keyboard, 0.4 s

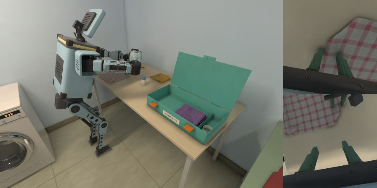R -129 585 1419, -26 91 33, 79 0 61, 60. L -195 730 1605, -4 100 -3, -79 -5 -61, 34. Base. Camera 1547, -1 55 84, 100 2 0

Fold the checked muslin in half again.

L> f3
